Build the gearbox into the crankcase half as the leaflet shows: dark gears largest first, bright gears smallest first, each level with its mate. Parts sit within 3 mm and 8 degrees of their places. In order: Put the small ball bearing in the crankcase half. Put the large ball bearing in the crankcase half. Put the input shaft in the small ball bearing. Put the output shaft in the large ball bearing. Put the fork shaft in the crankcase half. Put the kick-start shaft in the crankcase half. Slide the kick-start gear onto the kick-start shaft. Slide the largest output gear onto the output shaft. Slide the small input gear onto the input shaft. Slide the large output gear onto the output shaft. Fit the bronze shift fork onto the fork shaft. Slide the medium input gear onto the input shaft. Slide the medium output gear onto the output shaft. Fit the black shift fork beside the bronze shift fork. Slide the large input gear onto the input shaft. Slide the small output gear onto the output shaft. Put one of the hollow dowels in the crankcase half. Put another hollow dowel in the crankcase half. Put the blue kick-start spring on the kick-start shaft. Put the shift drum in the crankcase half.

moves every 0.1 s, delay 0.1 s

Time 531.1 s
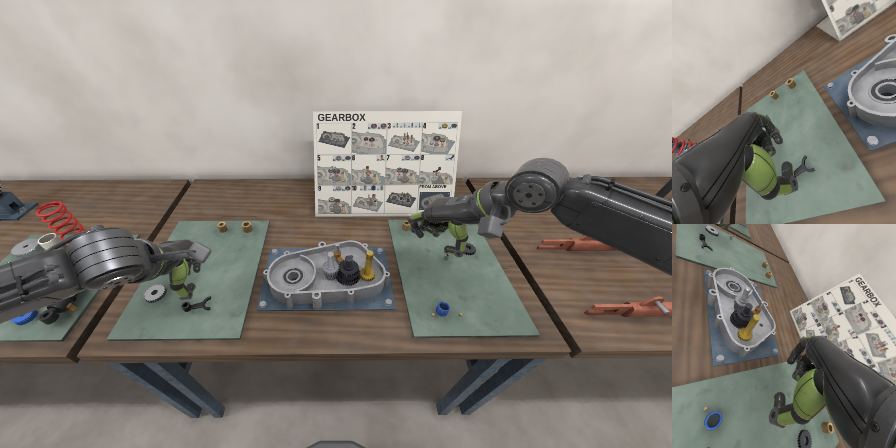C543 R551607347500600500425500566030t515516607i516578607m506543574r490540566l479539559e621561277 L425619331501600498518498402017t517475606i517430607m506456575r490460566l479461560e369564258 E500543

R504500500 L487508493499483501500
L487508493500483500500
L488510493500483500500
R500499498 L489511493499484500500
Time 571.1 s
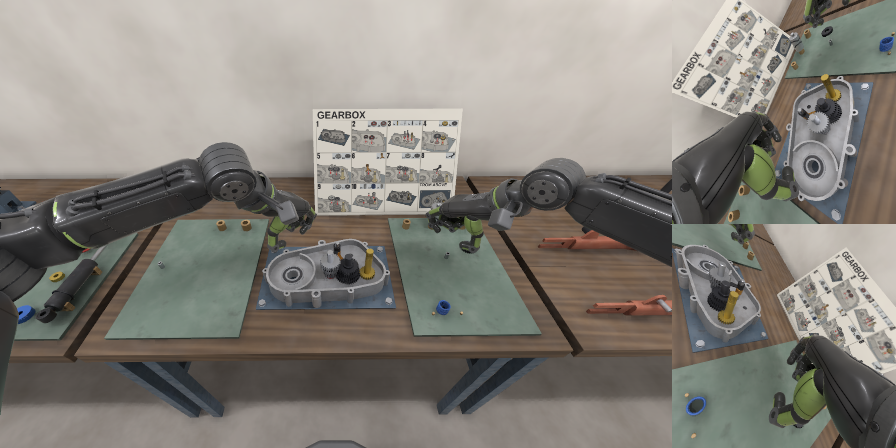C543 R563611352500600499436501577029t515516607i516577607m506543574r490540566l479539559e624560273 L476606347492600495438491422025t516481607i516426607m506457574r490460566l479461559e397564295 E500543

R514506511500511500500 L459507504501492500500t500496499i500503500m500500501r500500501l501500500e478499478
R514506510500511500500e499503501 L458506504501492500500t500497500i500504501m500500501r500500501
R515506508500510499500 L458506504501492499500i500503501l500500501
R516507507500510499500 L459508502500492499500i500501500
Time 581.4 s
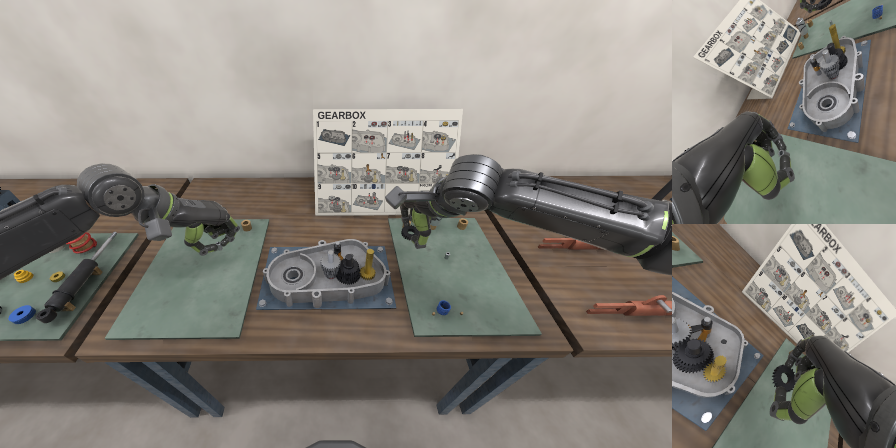C543 R537606352501600496485504599019t517523607i517569608m506544564r490543557l478541552e609558293 L439609346500600499429499430000t517465606i519444608m506456568r490459560l479459555e375564271 E500543

R467498489 L525496494500508500500
R468501490 L520496497500506499500
R468503491 L514497497500504500500
R468503492e474500516 L509498498500503500500
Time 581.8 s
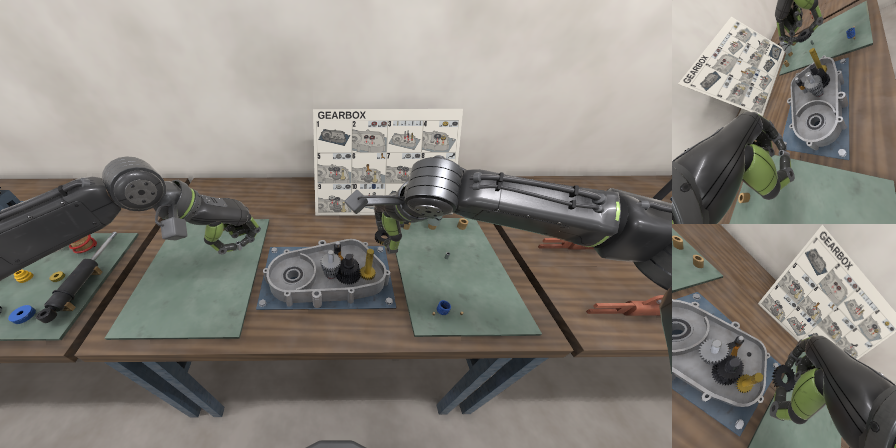C543 R524606347501600496485504599019t517523607i517569608m506544564r490543557l478541552e601559299 L452608344500600500420500440000t517465606i519444608m506456568r490459560l479459555e380565276 E500543

R471506493 L505498498
R475510494 L502499499
R483513496
R491513499
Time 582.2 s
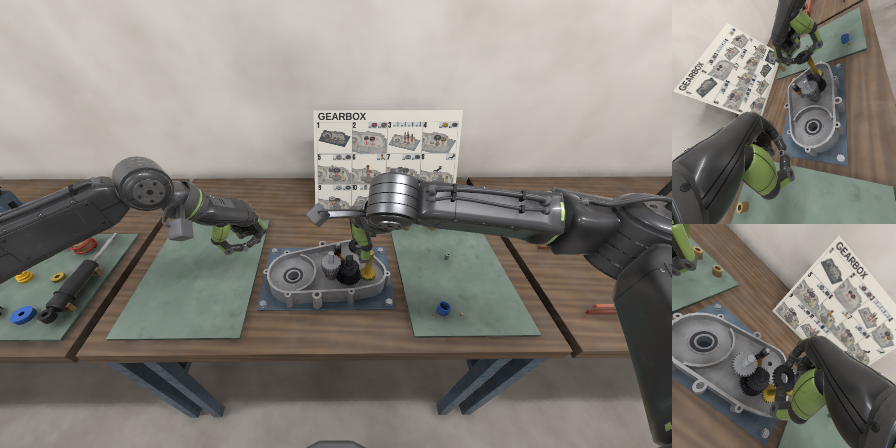C543 R509609345501600496485504599019t517523607i517569608m506544564r490543557l478541552e589560306 L452607344500600500419500441000t517465606i519444608m506456568r490459560l479459555e379564278 E500543

R497511500
R500507499
R501503499
hold
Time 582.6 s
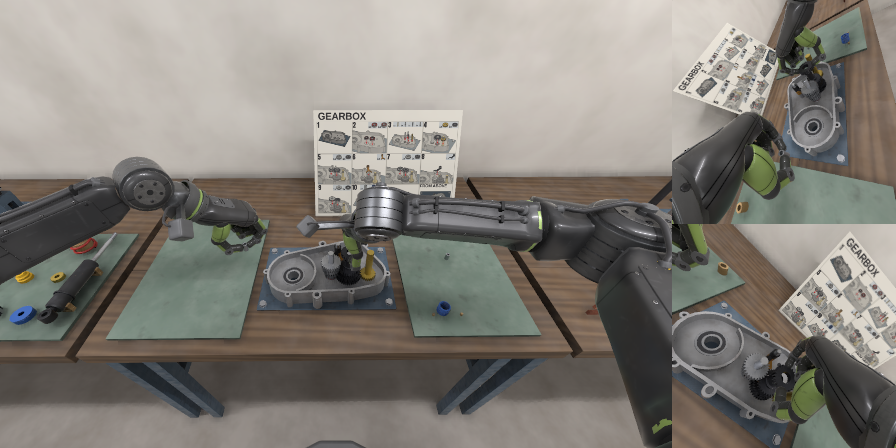C543 R507614345501600496484504599019t517523607i517569608m506544564r490543557l478541552e586563307 L452607344500600499419500441000t517465606i519444608m506456568r490459560l479459555e379564278 E500543

Rt501502499
hold
hold
hold
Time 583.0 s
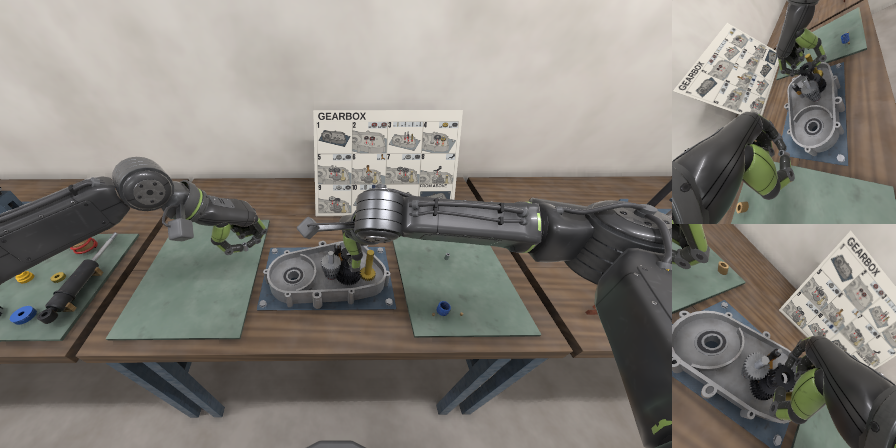C543 R507614345501600496484504599019t517523607i517569608m506544564r490543557l478541552e586563307 L452607344500600500419500441000t517465606i519444608m506456568r490459560l479459555e379564278 E500543

hold
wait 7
R500500499500500499500
R500501499
R499501499
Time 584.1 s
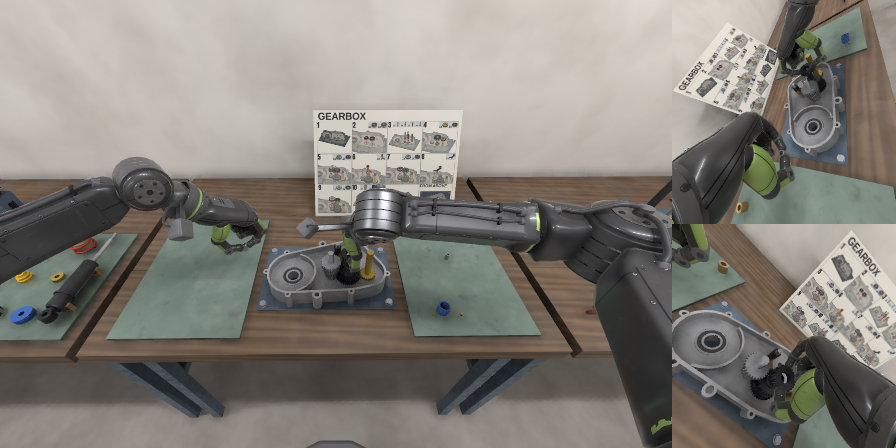C543 R506615345501600496484504599019t518523607i517569608m506544564r490543557l478541552e586563307 L452607344500600500419500441000t517465606i519444608m506456568r490459560l479459555e379564278 E500543

R500502498
hold
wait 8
R500499500
R500500500
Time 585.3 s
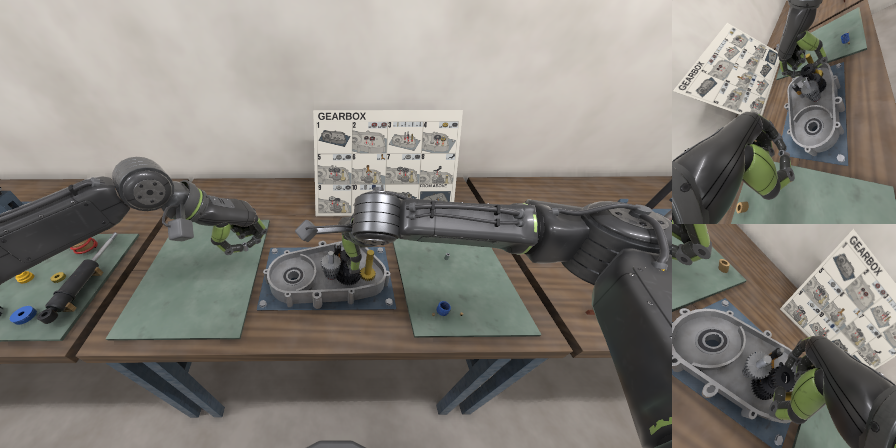C543 R506615345502600496484504599019t518523607i517569608m506544564r490543557l478541552e586564307 L452607344500600500419500441000t517465606i519444608m506456568r490459560l479459555e379564278 E500543

R501501499
R501502499
R501502500
R500502500
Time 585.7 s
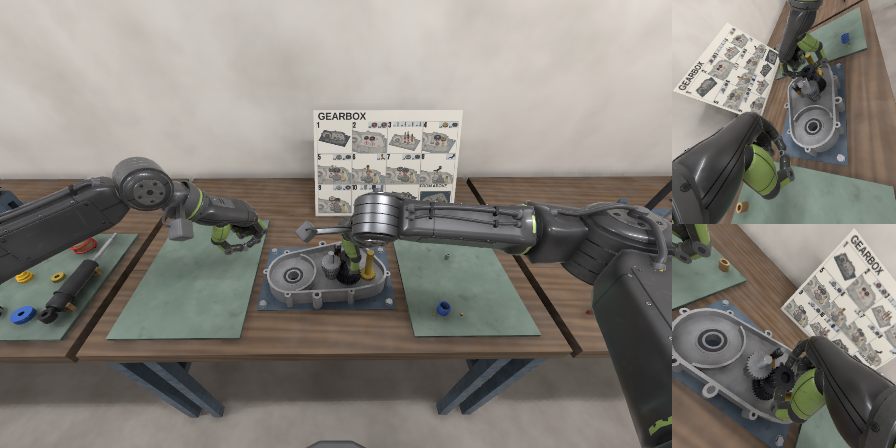C543 R506616345502600496484504599019t518523607i517569608m506544564r490543557l478541552e585564307 L452607344500600500419500441000t517465606i519444608m506456568r490459560l479459555e379564278 E500543

R500502499
hold
hold
Rt499502499
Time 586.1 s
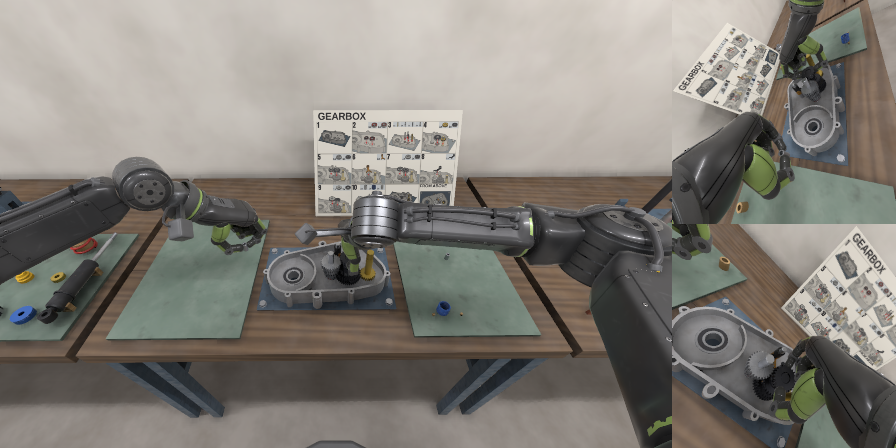C543 R506617345502600496484504599019t518523607i517569608m506544564r490543557l478541552e585565307 L452607344500600500419500441000t517465606i519444608m506456568r490459560l479459555e379564278 E500543

hold
hold
hold
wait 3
R501501499
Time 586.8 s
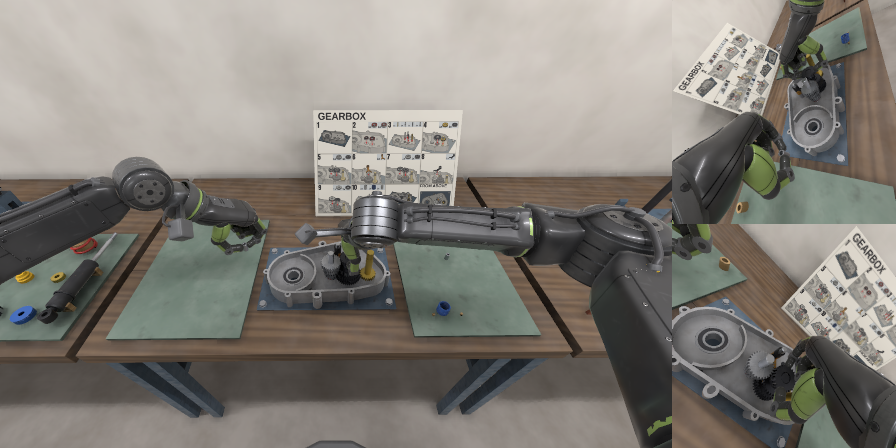C543 R506617345502600496484504599019t517523607i517569608m506544564r490543557l478541552e585565307 L452607344500600500419500441000t517465606i519444608m506456568r490459560l479459555e379564278 E500543

R501502499
R501503499
R501503499
hold
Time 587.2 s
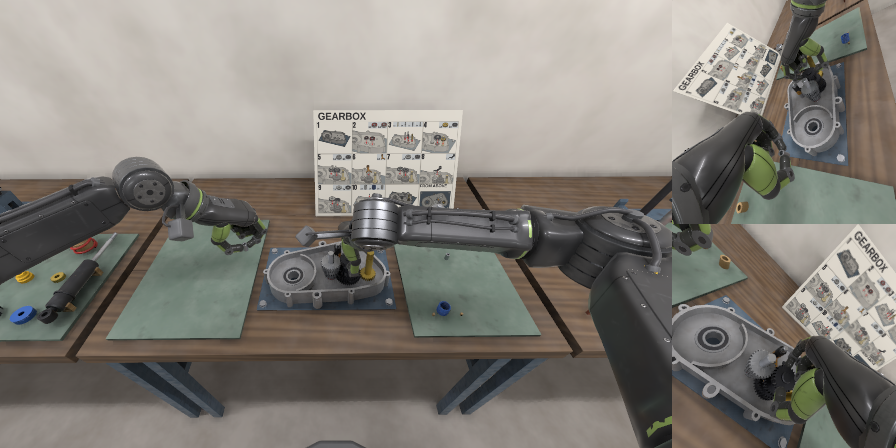C543 R506619345502600496485504599019t517523607i517569608m506544564r490543557l478541552e585566307 L452607344500600500419500441000t517465606i519444608m506456568r490459560l479459555e379564278 E500543

hold
hold
Rt500501499i500498499
R501499499t501500500i500499500
Rt500498500i500502500
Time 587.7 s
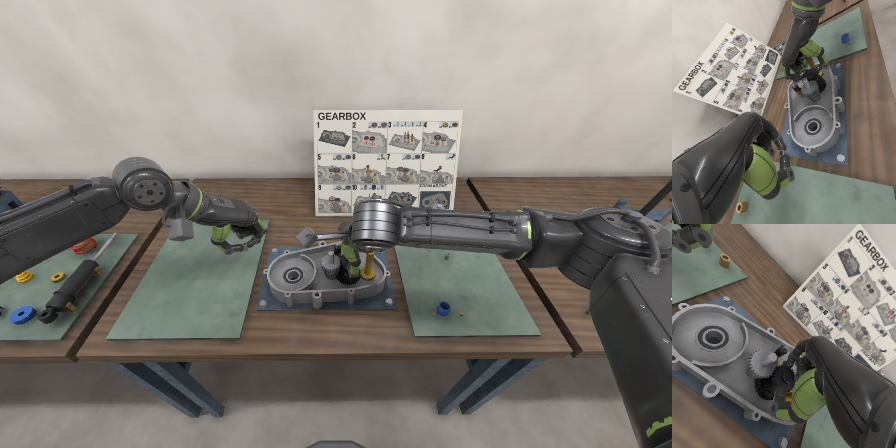C543 R506619345502600496485504599019t517523607i517569608m506544564r490543557l478541552e585566307 L452607344500600500419500441000t517465606i519444608m506456568r490459560l479459555e379564278 E500543

Rt499495501i500504500
Rt497493501i499508500m500500502r500500502l500500502
Rt499496500m500499505r500498504l501498503
Rt500499499i499503500m500499507r500500504l500499502
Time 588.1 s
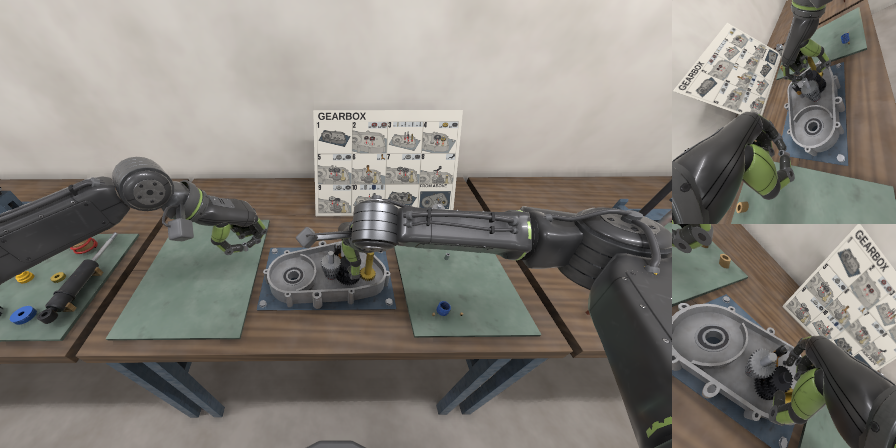C543 R506619345502600496484504599028t515517608i517575608m506544566r490542558l478541554e585566307 L452607344500600500419500441000t517465606i519444608m506456568r490459560l479459555e379564278 E500543

Rm500500506r500498505l501498503
Rm500500504r500499505l501498503
Rl501499503
R501497499m500500502
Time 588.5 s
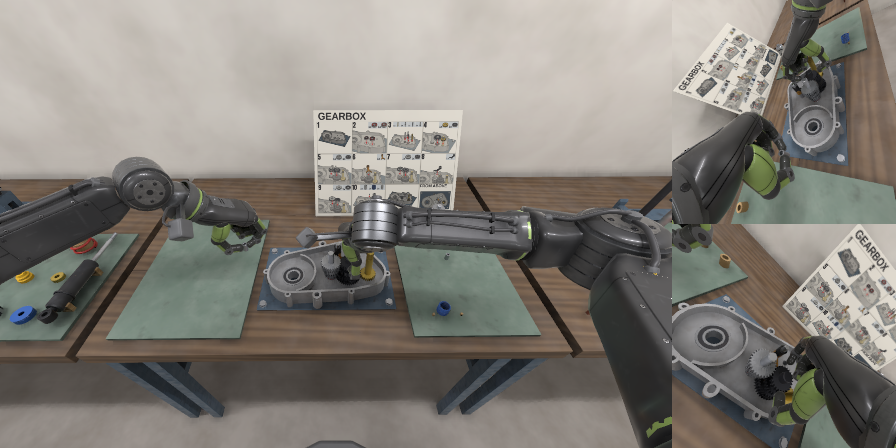C543 R506619345502600496484504599028t516517607i516577608m506543573r490540565l479538558e585566307 L452607344500600500419500441000t517465606i519444608m506456568r490459560l479459555e379564278 E500543

R501493499e500493501
R501487499l500500501
R501482498
R501478498
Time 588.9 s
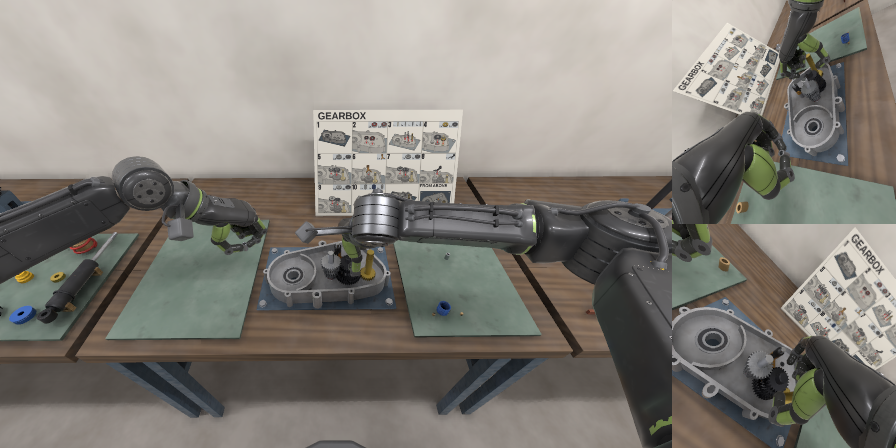C543 R506615345501600496485504599028t516517607i516577608m506544574r490540566l479539559e586563307 L452607344500600499419500441000t517465606i519444608m506456568r490459560l479459555e379564278 E500543

R501474499
R501478499
R501489499
hold
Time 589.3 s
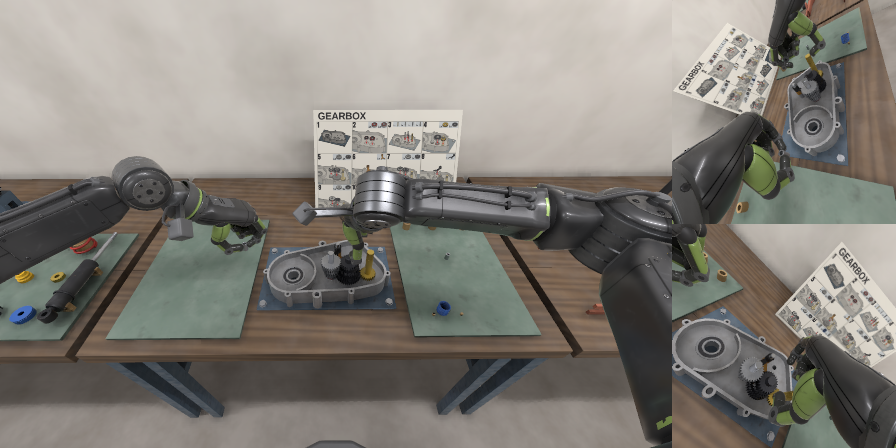C543 R506606345502600496485504599028t516517607i516577608m506544574r490540566l479539559e586559308 L452607344500600500419500441000t517465606i519444608m506456568r490459560l479459555e379564278 E500543

hold
hold
R501499499
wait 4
R509498501500499500500t500502500i500498500
R519497502500497500500t500503500i500499500
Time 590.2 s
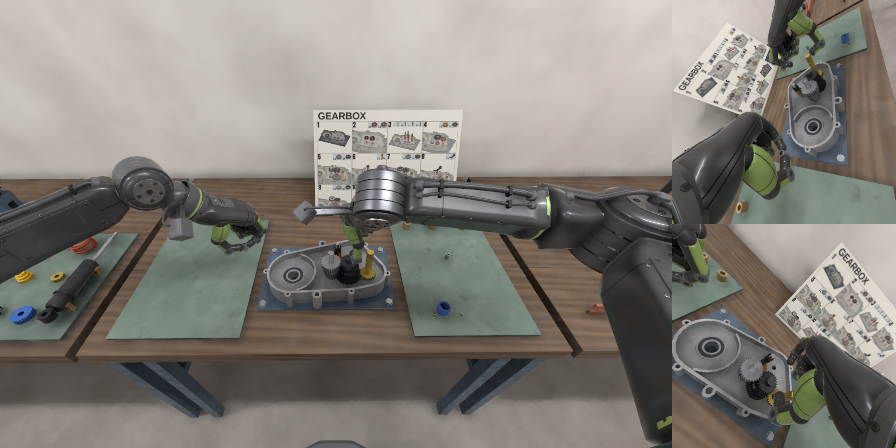C543 R507606345502600496484504599028t516517607i516577608m506544574r490540566l479539559e586559308 L452607344500600500419500441000t517465606i519444608m506456568r490459560l479459555e379564278 E500543

R531496503500496500500t500504499i500497499m500500499r500500499
R540496505500495500500i501496500m499500500r500500501e535496480
R543498505500494500500t500501499i500498499m500500499r500499500
R542500506500493500500t501502500i501497500m500500501r500500501
